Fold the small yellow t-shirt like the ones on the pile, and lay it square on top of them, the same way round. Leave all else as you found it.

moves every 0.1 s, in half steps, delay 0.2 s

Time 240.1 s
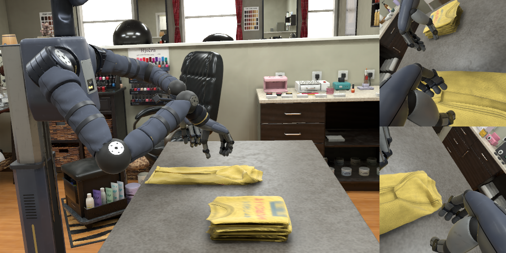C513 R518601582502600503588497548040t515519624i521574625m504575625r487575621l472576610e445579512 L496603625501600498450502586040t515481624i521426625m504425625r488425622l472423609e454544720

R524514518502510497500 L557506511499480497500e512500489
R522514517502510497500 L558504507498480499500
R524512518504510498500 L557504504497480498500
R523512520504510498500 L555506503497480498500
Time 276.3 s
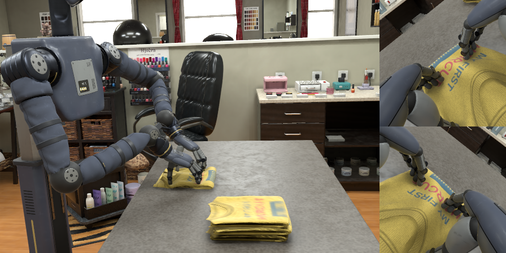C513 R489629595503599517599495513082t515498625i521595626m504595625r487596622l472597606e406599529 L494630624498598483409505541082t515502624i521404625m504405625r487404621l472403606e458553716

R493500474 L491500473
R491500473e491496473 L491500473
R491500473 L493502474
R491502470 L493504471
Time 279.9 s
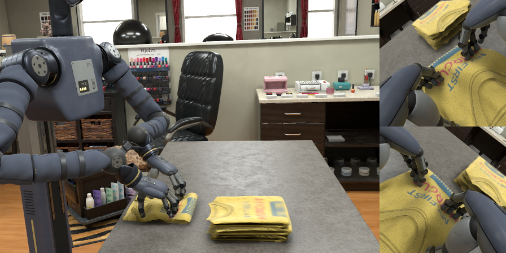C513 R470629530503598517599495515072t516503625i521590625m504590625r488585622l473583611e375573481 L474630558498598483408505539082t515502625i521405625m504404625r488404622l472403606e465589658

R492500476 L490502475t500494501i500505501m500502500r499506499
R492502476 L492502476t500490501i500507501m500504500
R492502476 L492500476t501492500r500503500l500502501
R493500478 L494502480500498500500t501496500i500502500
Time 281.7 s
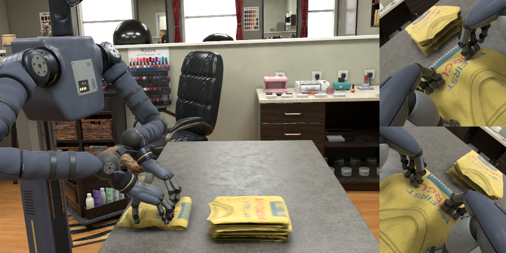C513 R468630521503598517599495515072t516503625i521590625m504590625r488585622l473583611e371566476 L471630550498598483408505539069t515496625i521412626m504411625r488416621l473415609e463591648

R497500483 L495502482
R495500478 L493502478500498500500r500501500
R495500475500498500500 L492502476e499498473
R496500473 L493502474500498500500
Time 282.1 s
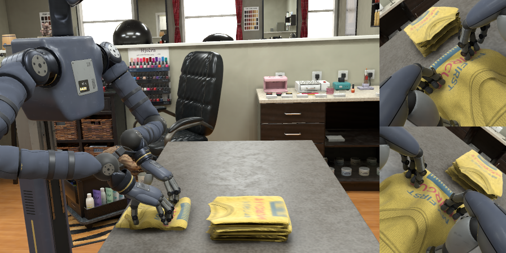C513 R467630519502598518599495516072t516503625i521590625m504590625r488585622l473583611e371564475 L470630547498598483408505538070t514497624i521412626m504411625r487416621l473415609e462591646

R497502472500498500500 L494502472500498500500
R495502471500498500500 L495502471
R494500472500498500500 L493502471500498500500
R495500471500498500500 L493502471
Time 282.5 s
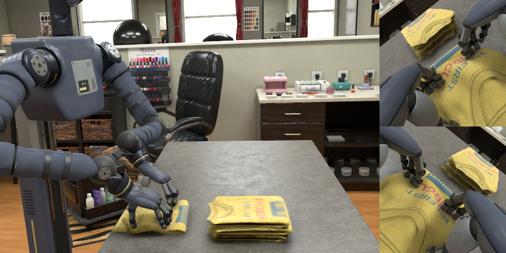C513 R466630514502598518598495517072t516503625i521590625m504590625r488585622l473583611e370560473 L469630543498599483407504537070t514497624i521412626m504411625r487416621l473415609e462591640

R496500473 L493502471498498499500
R496500473500498500500 L493502474498498499500
R495500475 L492502476500498500500e498496475
R494500480 L493502478500498500500e504490476
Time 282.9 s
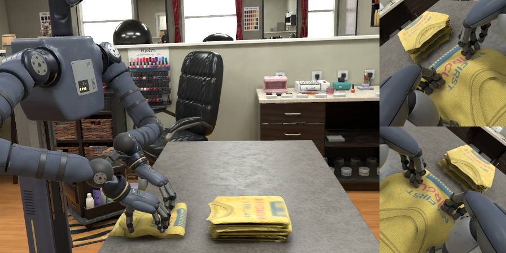C513 R465629507502598518598495518072t516503625i521590625m504590625r488585622l473583611e369556471 L467630536498599483407505536071t514497624i521412626m504411625r487416621l473415609e460591634

R495500485 L495504485e507490483
L498504492
hold
hold
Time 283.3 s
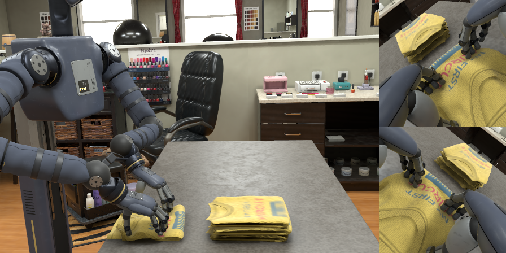C513 R464629503502598518598495519072t516503625i521590625m504590625r488585622l473583611e368554470 L466630533499599483406505535071t514497624i521412626m504411625r487416621l473415609e460589630

hold
R500492500500498500500 L500492500
R502480501 L500480500
R503470499 L501468498e519486493
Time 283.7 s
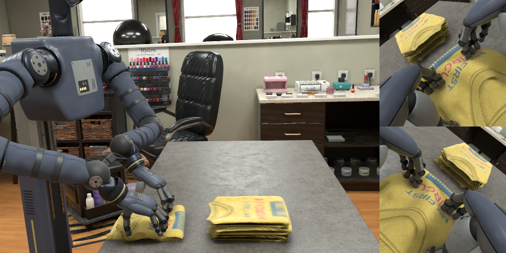C513 R464629504502598518598495519072t516503625i521590625m504590625r488585622l473583611e368554470 L466630533498599483406504535071t514497624i521412626m504411625r487416621l473415609e460589629

R502464501 L499462497e531474489
R502460501t499495500i500505500m500505500r500511500l499514495 L501460498t500503500i500494499m500495500r500489500l500492499e528474490
R502460501 L500458500t500505500i500492499m500493500r500488500l500491498e527474489
R502460501m500504500 L500456500e532470488
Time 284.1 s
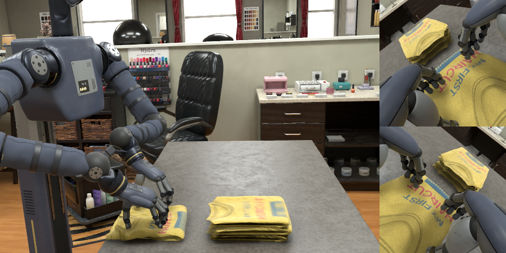C513 R464623504501598518598495520072t516503625i521590625m504590625r488585622l473583611e368551469 L466623532499598483406505535070t515497625i521412626m504411625r487416622l473414609e464586628

R502458501 L500456500m500498500l500496498e536464485
R503456499 L503458499r500499500e536460485
R503456499 L504458501e535458487
R503460499 L504460501e532458488
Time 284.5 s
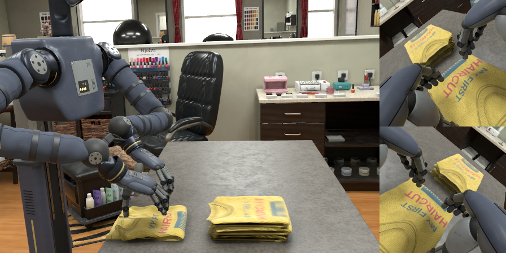C513 R465614504502598518598495520082t515498625i521595625m504595625r488596622l473593608e367546467 L466614532499598483406505535082t515502624i521405625m504405625r487405621l473408608e470580626

R500462500 L504462501e524468489
R502468501 L503466499e517474492
R502474501 L503472499e514478493
R502484501 L503484499e511484495
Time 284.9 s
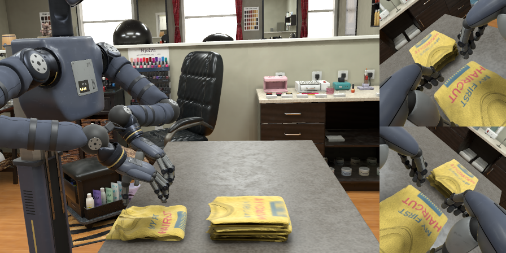C513 R465606503502598518598495520082t515498625i521595625m504595625r488596622l473593608e366542466 L467606532499598483406505535082t515502625i521404625m504405625r487405622l473407608e477572623

hold
hold
R500500500 L500500500
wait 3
L500498500
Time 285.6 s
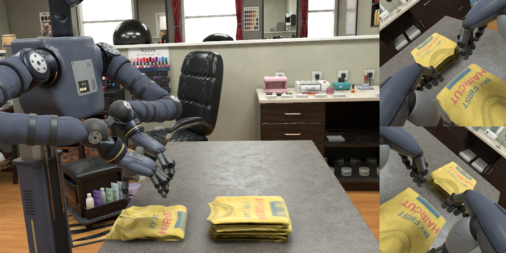C513 R465603504501598518598495520082t515498625i521595625m504595625r488596622l473593608e366541466 L468603532498599483406505535082t515502625i521404625m504405625r487405622l473407608e479568622

hold
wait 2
R510504499499500502500t500507500i500492500m500492500r500492500l500494502 L510504499501500503500t500492500i500510500m500509500r500509500l499506501
R521506502499498504500t500511500i500488500m500488500r500488500 L521508502501502506500t500489500i500513500m500512500r500512500l499506501
R528508501500498507500t500510500i500488500m500488500r500488500l500495501 L528510501501504506500t500489500i500512500m500512500r500512500l499504500
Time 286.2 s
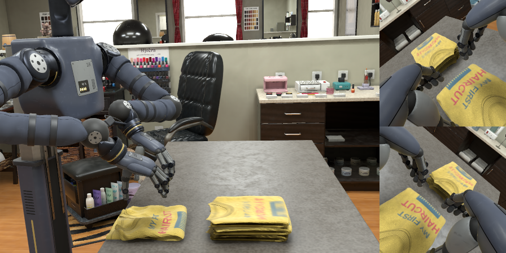C513 R465603504501598518598495520082t515498625i521595625m504595625r488596622l473593608e366541466 L468603532498599483406505535082t515502624i521404625m504405625r487405622l473407608e479568622

R531510501499498509500t500509500i500495500m500495500r500495500l499499499 L532510502501504506500t500491500m500505500r500505500l499499499
R533510500499496509500t500503500i500497500m500497500r500497500l499501499 L535510501502504508500t500497500m500503500r500503500
R533510500499496509500t500503500r500498500l499503498 L533508500502504508500t500497500i500501500l499497498
R533510500499496509500i500498500l499501498 L534508499502504508500t501497500i500503500m500502500l499500498
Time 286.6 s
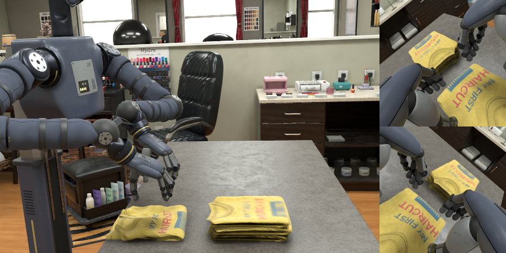C513 R470605504497598518598500521057t515510625i521582625m504582625r488583622l474583611e372548467 L473605532494599484407501537056t515489625i521419625m504418625r487418622l473417611e480568625

R535510501497498508500t501508499i500495499m500497499 L536510500502504508500t500499500i500501500m500501500l499495498
R535510501498498506500t500501500i500499500m500499500 L535510501502504508500l500500499
R532510502498498506500t500499500i500501500 L532510502502504508500i500499500l500501499
R528508501498498506500 L528510501503504507500e508490505
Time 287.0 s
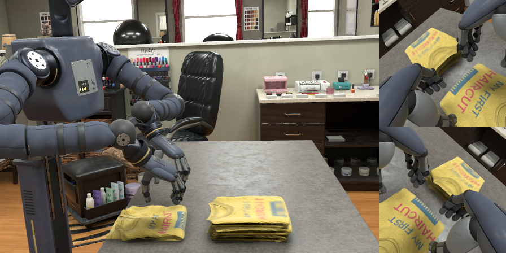C513 R476606503490598517597505524053t515513625i521580625m504581625r488581622l473582610e382555469 L479607532488598486408495539051t515486625i521421625m504420625r488419622l473417610e482567628

R524506499498498506500 L524506499501502506500e507490504
R514504500 L514502500e505494503
hold
hold
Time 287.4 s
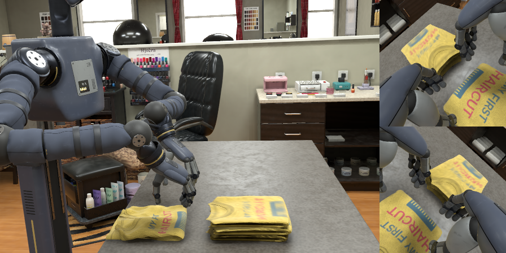C513 R483609504485598516596511525051t515514625i521580625m504580625r488581622l472583609e390558472 L485609532482598488410489542052t515487625i521420625m504420625r487419622l473418609e483566629

hold
hold
R500500500
hold
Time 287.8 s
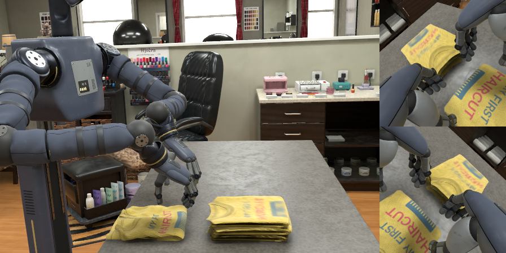C513 R484609504484598515596512525051t515514625i521580625m504580625r488581622l472583609e391559472 L486609532482598488410488542052t515487625i521420625m504420625r487419622l472417609e484566629

R497500501 L497500501 B501500499
R493500503 L493500503 B503500499
R492500504 L491500503 B504500498
R492500504 L492502504 B506500498
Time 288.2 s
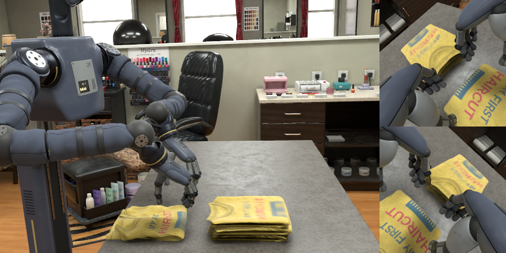C513 R484609504484598515596512525051t515514625i521580625m504580625r488581622l472583609e391558472 L486609532482598488410488542052t515487625i521420625m504420625r487419622l472417609e484566629

R489500505500498500500 L490502508 B507500498
R486500507 L487500508 B508500497
R483500511 L485500509 B509500497
R483500511 L481500511 B511500496
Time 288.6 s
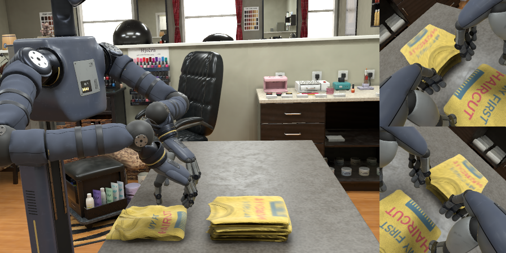C513 R483609503484598515596511525051t515514625i521580625m504580625r488581622l472583609e391558470 L486609532482598488410488542052t515487625i521420625m504420625r487419622l472417609e486566629

R482500512 L480500513500498500500 B512500496
R482500512502498501500 L481500514 B513500496
R480500516 L478500515502498501500 B514500496
R479500517500498500500 L477500516 B514500495
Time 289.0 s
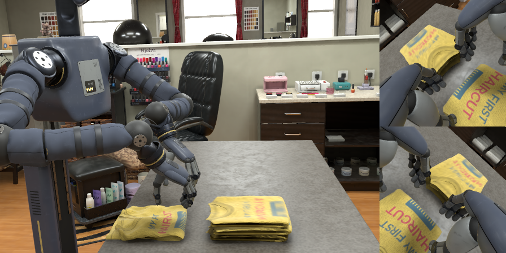C513 R483609503485598516596511525051t515514625i521580625m504580625r488581622l472583609e390557468 L486609532482598487410489543052t515487625i521420625m504420625r487419622l472417609e490568628

R477500516 L475500517500498500500 B515500495
R475500517500498500500 L472500517 B516500495
R476498518 L472500517500498500500 B517500494
R476500518500498500500 L475500517e498502506 B517500494
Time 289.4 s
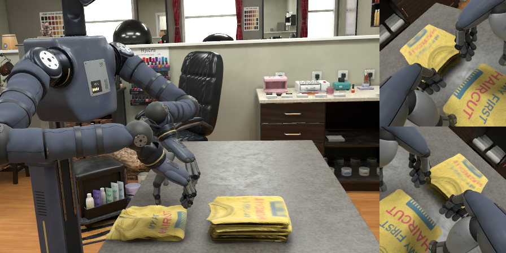C513 R483609503485598516596511525051t515514624i521580625m504580625r488581622l472583609e391556466 L486609532482598488410488542052t515487625i521420625m504420625r487419622l472417609e495570626

R475500520 L475500520500498500500 B517500494
R475500520500498500500 L475500520 B517500495
R475500520500496500500 L472500520500498500500 B517500494
R475500520 L472500520 B517500494
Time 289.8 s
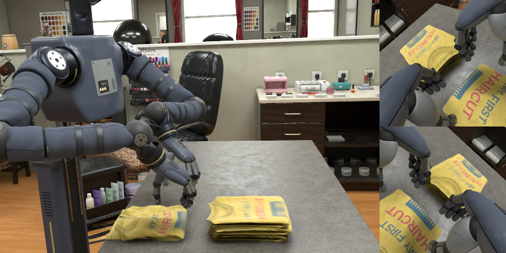C513 R483609503485598516596511524051t515514625i521580625m504580625r488581622l472583609e392554463 L486609532482598488410489543052t515487625i521420625m504420625r487419622l472417609e501571623

R475500520 L474500519502498501500 B517500494
R476500518501498503500 L474500519 B517500495
R478500519 L474500519500498500500 B516500495
R478500519500498500500 L476502518500498500500 B515500495
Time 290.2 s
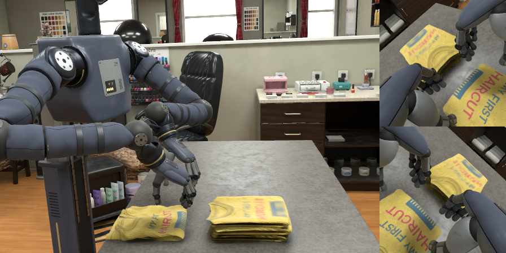C513 R483609503485598516596511524051t515514625i521580625m504580625r488581622l472583609e393552460 L486609532481598488410488543052t515487625i521420625m504420625r487419622l472417609e507573621

R479500517500498500500 L476500518500498500500e497504501 B515500495
R480498516 L477498516500498500500 B514500496
R481500514500498500500 L481500514 B513500496
R483500515 L481500514500498500500 B512500496
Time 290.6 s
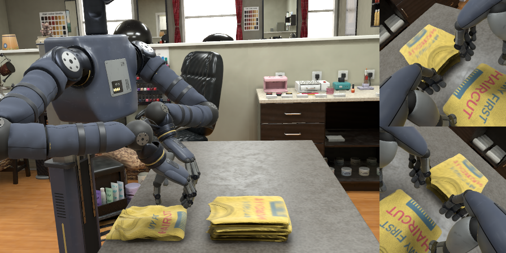C513 R483609503484598516596512525051t515514624i521580625m504580625r488581622l472583609e395551457 L486609532482598488410489543052t515487625i521420625m504420625r487419622l472417609e513575617

R484500513500498500500 L481500514 B511500496
R487498513 L484500513500498500500 B510500497
R488500511500498500500 L488500511 B509500497
R491500511 L489500510 B508500497
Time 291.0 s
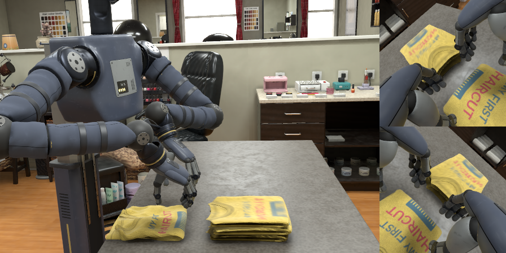C513 R483609503484598515596512525051t515514625i521580625m504580625r488581622l472583609e396549455 L486609532482598487410489543052t515487625i521420625m504420625r487419622l472417609e517576615

R493500507500498500500 L490500508 B506500498
R494500506 L493500507500498500500 B505500499
hold
R498498503 L498500503 B502500500
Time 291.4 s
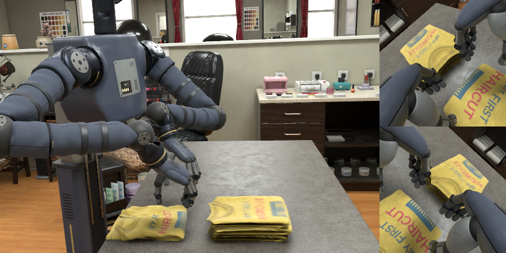C513 R484609504484598515596512525051t515514624i521580625m504580625r488581622l472583609e397549454 L486609532482598488410488543052t515487625i521420625m504420625r487419622l472417609e519577613

R501498503500498500500
hold
hold
hold
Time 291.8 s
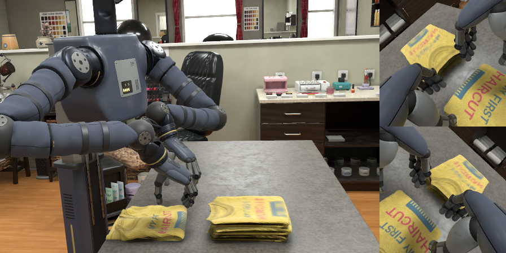C513 R484609504484598515596512526051t515514624i521580625m504580625r488581622l472583609e397549454 L486609532482597487410489542052t515487625i521420625m504420625r487419622l472417609e520578612

R499506502501502498500 L499506502498498499500
R499514502501504498500 L501514503498496499500
R499520502501504498500 L501520503499494497500
R502522501502504497500 L502520501498494496500
R500524500502506497500 L501522503498494496500
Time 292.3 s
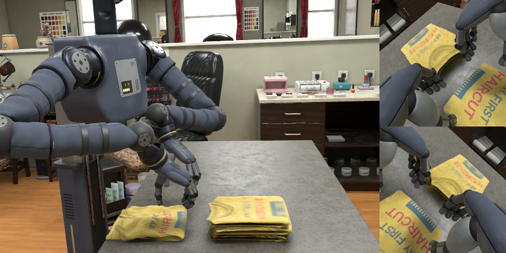C513 R484610504485598516596511525051t515514624i521580625m504580625r488581622l472583609e397549454 L486611533482598487409489541052t515487625i521420625m504420625r487419622l472417609e519579613

R500524500501506496500 L501524503497494498500
R499526502501506496500 L501526503497494498500
R501526503 L501528503499496497500
R499526502501502498500 L501526503499498497500
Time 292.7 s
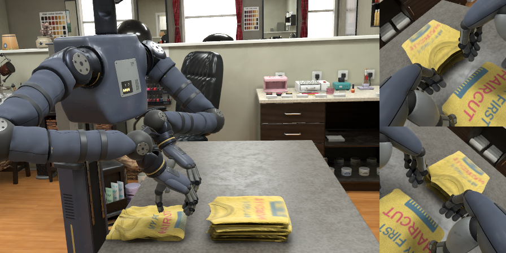C513 R484615504488598518597508521051t515514624i521580625m504580625r488581622l472583609e396551455 L487615533485598484407492537052t515487625i521420625m504420625r487419622l472417609e517581614

R500526500 L500524500
R501526498 L503524499e501500503
R503524499499500497500 L502524501501500498500
R503520499 L503520499
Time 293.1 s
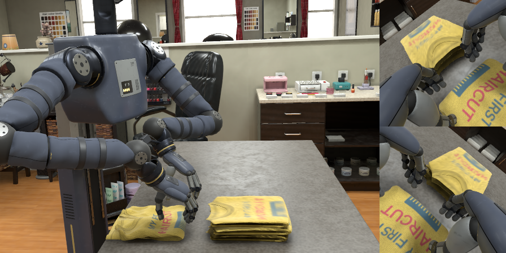C513 R484620504490598518598507519051t515514624i521580625m504580625r488581622l472583609e395553456 L487620533487598483407494535052t515487625i521420625m504420625r487419622l472417609e516583616

R502514501 L502516501
R500508500 L500510500498500499500
L500504500
hold
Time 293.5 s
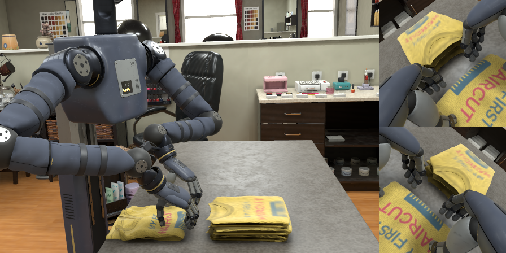C513 R485625504491598518598505519051t515514624i521580625m504580625r488581622l472583609e396555457 L487625533488598484407494535052t515487625i521420625m504420625r487419622l472417609e515583617

hold
R506506499 L504502501
R510510499 L507506500
R507512500 L507508500
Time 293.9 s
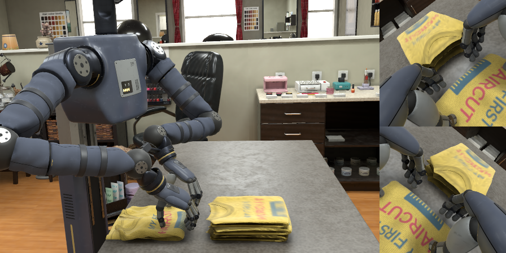C513 R485626504491598518598505519051t515514625i521580625m504580625r488581622l472583609e396556457 L487626533488598483407495535052t515487625i521420625m504420625r487419622l472417609e515583617

R504512498 L504510501
R501514498 L501512503
R500514500 L499514502
R500514500 L500516500
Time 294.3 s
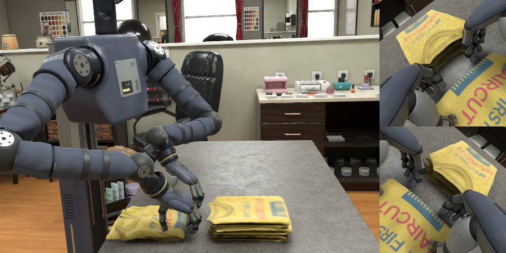C513 R486628504491598518598506519051t515514624i521580625m504580625r488581622l472583609e397558457 L489628533488598483407495535052t515487625i521420625m504420625r487419622l472417609e515583618

R500512500 L501514498
R500508500 L500508500
L500504500
hold
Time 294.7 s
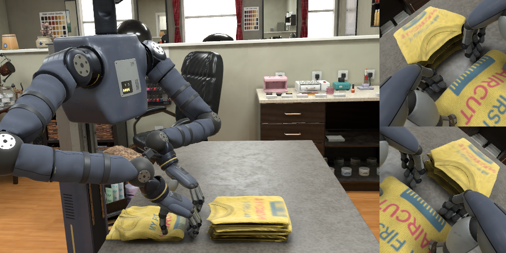C513 R486631504491598518598505519052t515513624i521580625m504580625r488581622l472583609e397559458 L489631533488598483407495535052t515487625i521420625m504420625r487419622l472417609e515584618

hold
Rt500504500i500496500m500496500r500496500l500495500 Lt500496500i500504500m500504500r500504500l500506500
Rt500505500i500495500m500495500r500495500l500494500 Lt500495500i500505500m500505500r500505500
Rt500505500i500495500m500495500r500495500l500494500 Li500505500m500505500r500505500l500506500
Rt500505500i500495500m500495500r500495500l500494500 Lt500495500i500505500m500505500r500505500l500506500
